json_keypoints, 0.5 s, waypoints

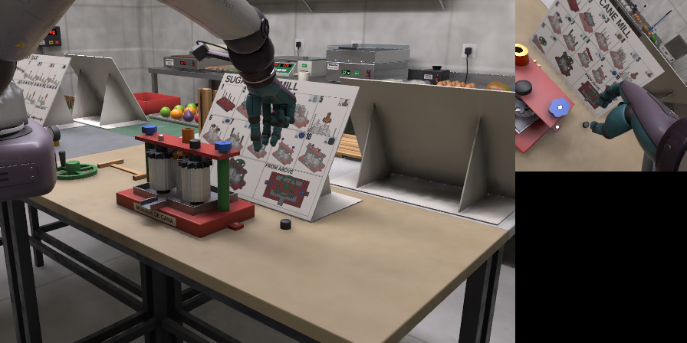R 534 -39 174, -1 0 -100, 86 52 -1, 36, tips 15 21 125, 24 72 126, 6 72 125, -10 41 64, -21 39 59. Base. Camera 3 -839 391, 52 81 -28, 84 -54 1
{"arm": {"points": [535.5, -38.8, 294.3, 510.1, -53.7, 174.6, 558.3, -24.6, 174.0], "thumb": [15.3, 21.0, 124.7], "index": [23.9, 72.3, 125.7], "middle": [6.5, 72.2, 125.2], "ring": [-9.8, 41.2, 64.2], "little": [-21.4, 39.1, 59.3]}, "base": [0.0, 0.0, 0.000]}

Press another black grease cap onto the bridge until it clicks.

{"arm": {"points": [564.1, -72.9, 193.1, 539.5, -86.4, 73.1, 589.0, -59.8, 73.1], "thumb": [15.4, 21.0, 124.7], "index": [23.9, 72.3, 125.0], "middle": [6.4, 72.0, 125.1], "ring": [-9.7, 40.4, 66.3], "little": [-20.7, 38.9, 58.6]}, "base": [-0.1, -0.1, 0.000]}
